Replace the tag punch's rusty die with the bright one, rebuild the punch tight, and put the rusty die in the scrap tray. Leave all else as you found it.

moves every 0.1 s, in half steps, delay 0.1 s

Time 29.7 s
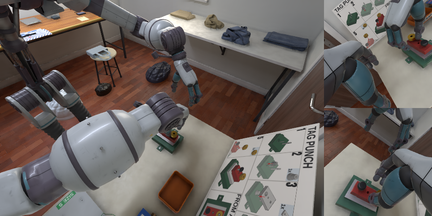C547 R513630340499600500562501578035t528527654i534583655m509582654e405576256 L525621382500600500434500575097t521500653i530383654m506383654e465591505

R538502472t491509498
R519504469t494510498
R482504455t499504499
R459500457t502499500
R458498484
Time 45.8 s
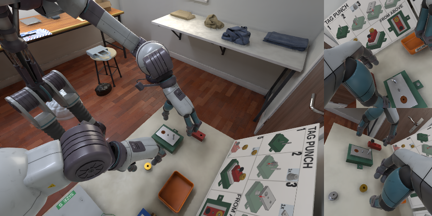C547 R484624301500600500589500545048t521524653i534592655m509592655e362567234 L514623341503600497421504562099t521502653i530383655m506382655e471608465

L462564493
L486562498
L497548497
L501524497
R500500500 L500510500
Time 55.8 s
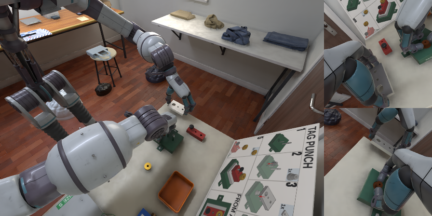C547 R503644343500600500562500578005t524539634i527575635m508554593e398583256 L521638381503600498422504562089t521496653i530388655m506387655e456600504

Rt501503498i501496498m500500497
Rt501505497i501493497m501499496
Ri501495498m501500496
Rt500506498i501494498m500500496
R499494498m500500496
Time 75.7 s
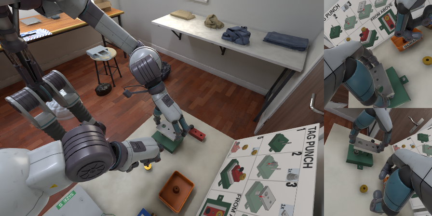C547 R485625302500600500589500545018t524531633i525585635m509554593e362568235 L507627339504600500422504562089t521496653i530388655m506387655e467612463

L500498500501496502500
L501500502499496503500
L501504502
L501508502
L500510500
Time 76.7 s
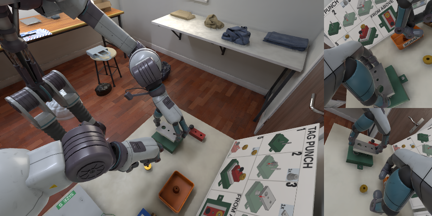C547 R485625302500600500589500545018t524531633i525585635m509554593e362568235 L507630339503600500421502561089t522497653i530388655m506387655e466613463

L500512500
L500514500
L500498500
hold
hold
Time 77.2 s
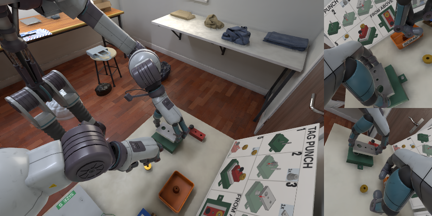C547 R484625302500600500589500545018t524531633i525585635m509554593e362568235 L507631339503600499421503561089t522497653i530388655m506388655e465614464

hold
hold
hold
hold
L503498501499502503500
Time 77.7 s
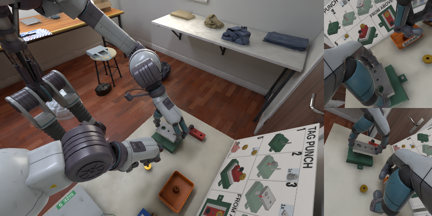C547 R485625302500600500589500545018t524531633i525585635m509554593e362568235 L507631339503600500421502561089t522497653i530388655m506388655e466614463

Lt500479500m500505500
L501500502501502502500
hold
hold
L502502499
hold
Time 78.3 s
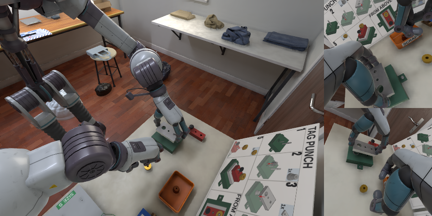C547 R485625302500600500589500545018t524531633i525585635m509554593e362568235 L507631339501600500421501562089t521497653i530388655m506387655e466613464

hold
L503502501
hold
L501502502
hold
L500504500
L500506500
L500510500
L500500500500500500500
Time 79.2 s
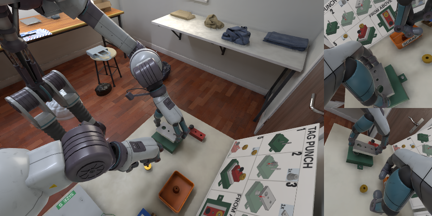C547 R485625302500600500589500545018t524531633i525585635m509554593e362568235 L507631339502600499421502562089t521497653i530388655m506387655e466613464

hold
hold
hold
hold
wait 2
L502500499501498502500
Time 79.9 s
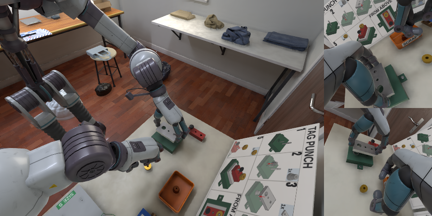C547 R485625302500600500589500545018t524531633i525585635m509554593e362568235 L507631339502600499421502562089t521497653i530388655m506387655e466613464

L500500500503498501500
hold
hold
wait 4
L500500500
L501500497
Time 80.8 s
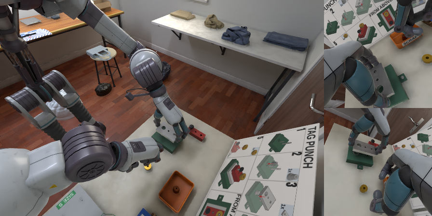C547 R485625302500600500589500545018t524531633i525585635m509554593e362568235 L507631339501600500421501561089t521497653i530388655m506387655e466613463

hold
L502500499
L503502501
hold
L500506500
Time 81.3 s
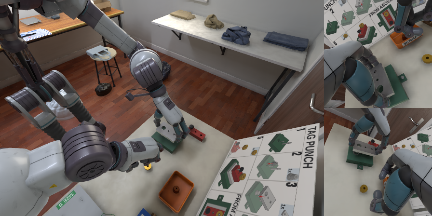C547 R485625302500600500589500545018t524531633i525585635m509554593e362568235 L507631339501600500421501561089t521497653i530388655m506387655e466613463

L500512500
L501516502
L502500499
L502496499
hold
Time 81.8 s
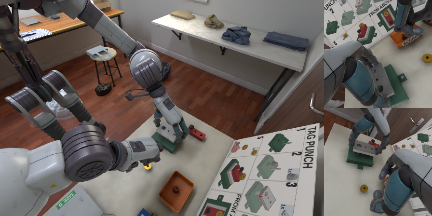C547 R484625302500600500589500545018t524531633i525585635m509554593e362568235 L507631339501600500421501561089t521497653i530388655m506387655e466614463

hold
hold
hold
hold
L502498499502498504500
hold
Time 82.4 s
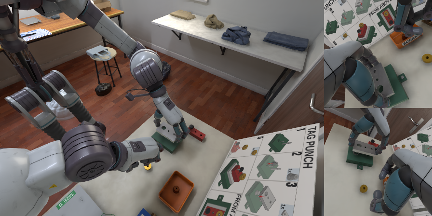C547 R485625302500600500589500545018t524531633i525585635m509554593e362568235 L507632339501600500421501561089t521497653i530388655m506387655e466613463

Li501513501m499506499
L500500500501500502500
hold
hold
R500500500 L498500501
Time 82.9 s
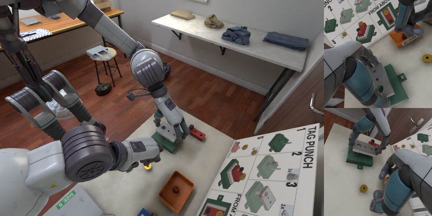C547 R485625302500600500589500545018t524531633i525585635m509554593e362568235 L507631339499600502421498561089t521497653i531388655m506387655e466613462

hold
L497502499
hold
L499500498
L501500497
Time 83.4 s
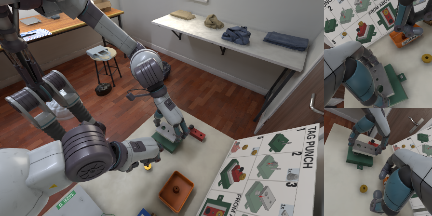C547 R485625302500600500589500545018t524531633i525585635m509554593e362568235 L506632339499600502420498561089t521497653i531388655m505387654e466613462

L502500499
L501502502
L501506502
L500510500
L499512498
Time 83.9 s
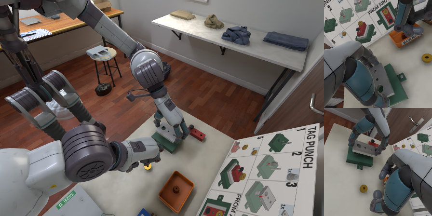C547 R485625302500600500589500545018t524531633i525585635m509554593e362568235 L507632339499600501420498561089t521497653i531388655m505387654e466614462

L499512498
L500512500
L501512502
L501512502
L500512500
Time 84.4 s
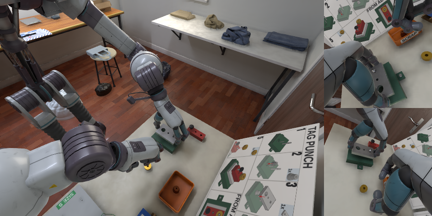C547 R485625302500600500589500545018t524531633i525585635m509554593e362568235 L507636339499600502420498561089t521497653i531388655m505387654e465615462

L500510500
L500508500
L500512500
L499516498
L500498500
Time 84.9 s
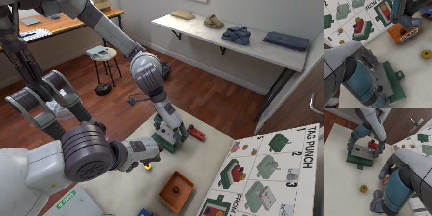C547 R485625302500600500589500545018t524531633i525585635m509554593e362568235 L507638339498600501421498561089t521497653i531388655m505387654e464615463

hold
hold
Lt502479500i499513500m500506500
hold
hold
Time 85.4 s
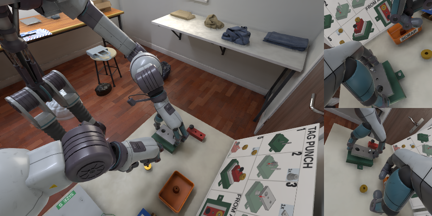C547 R485625302500600500589500545018t524531633i525585635m509554593e362568235 L507638339499600502420498561089t521497653i531388655m505387654e464615463

L500498500497500499500
L498500501495498498500
L498500501493500499500
L500500500496504500500
L500500500497506499500
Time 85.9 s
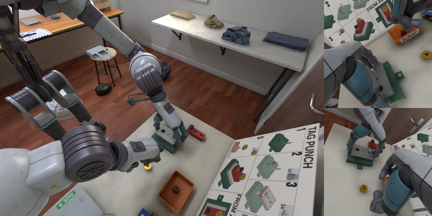C547 R485625302500600500589500545018t524531633i525585635m509554593e362568235 L507637339499600498420500560089t521497653i530388655m505387654e463616464

L500500500500506500500
L498500501
L498500501500498500500
L497500499500494500500
L497500499500490500500
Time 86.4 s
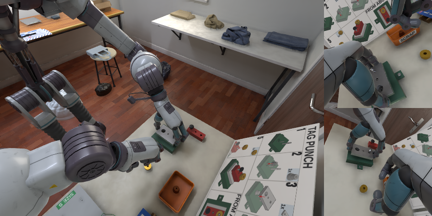C547 R485625302500600500589500545018t524531633i525585635m509554593e362568235 L507638339500600498422501563089t521497653i530388655m505387654e463615465

L498498496500490500500
L500498496500492500500
hold
hold
L501498497500504500500
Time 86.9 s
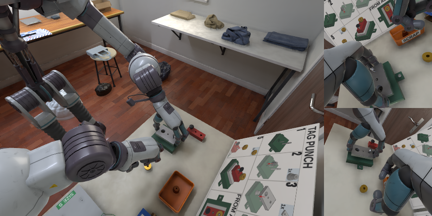C547 R485625302500600500589500545018t524531633i525585635m509554593e362568235 L506638339499600498418501557088t520497653i530388655m505387654e462617463

L502500499500506500500
L502500499500506500500
L500502500
L500504500
L500508500
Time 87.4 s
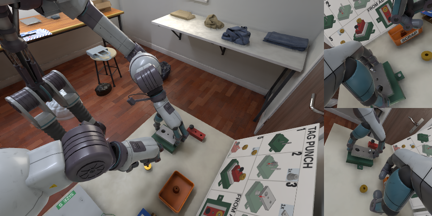C547 R485625302500600500589500545018t524531633i525585635m509554593e362568235 L507638339499600498420501560088t521497653i530388655m505387654e462616464

L500510500
L500510500
L499508498
hold
L500500500500500500500
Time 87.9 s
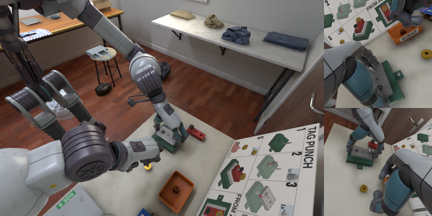C547 R485624302500600500589500545018t524531633i525585635m509554593e362568235 L507640339500600498420501560088t521497653i530388655m505387654e461617465

hold
hold
hold
hold
hold
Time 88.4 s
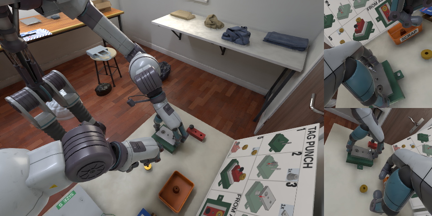C547 R485625302500600500589500545018t524531633i525585635m509554593e362568235 L507640339500600497420502560088t521497653i530388655m505387654e461617465

hold
Rt500498503i500503504m499500503
Rt501490513i500515515m499500519
Rt501477519i501531519m498522546
Rt499463514i507536511m500562554
Rt499472506i506524502m501566537
Rt498482500i506510499m502544512
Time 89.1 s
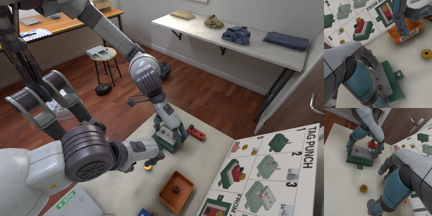C547 R485625302500600500589500545073t524506653i527619655m507579643e362568235 L507639339500600497420502560088t521497653i530388655m505387654e461617465

Rt498493499i503503499m501520500
Rt498495499m501511499
Ri501501500
hold
Rt500506501i500495501m500498500 Lt501483500i499511500m501505500
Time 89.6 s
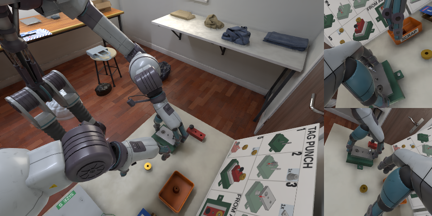C547 R485625302500600500589500545119t521487652i533630653m509630654e362568235 L507639339500600497420502560088t521497653i530388655m505387654e461617465

Rt500510501i500491501m500494500 Lt500494500i500504500m500502500
Rt500511501i500490500m500491500 Lt500501500i500499500m500499500
Rt500510500i500490500m500490500
Rt500510500i500490500m500489500 Li500499500m500499500
Rt500511500i500490500m500489500 Lt500500501i500499500m500498500
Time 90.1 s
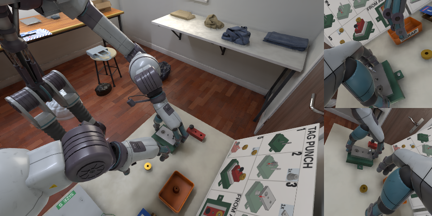C547 R485625302500600500589500545099t522499653i533617654m509621654e362568235 L507640339500600497420502560092t521499653i530387655m505386654e461617465

Rt500511500i500490500m500489500 Lt500502500i500497500m500497500
Rt500511500i500490500m500490500 Lt500504500i500495500m500494500
Rt500511500i500490500m500490500 Lm500496500
Rt500511500i500490500m500490500
Rt500509500i500489500m500489500
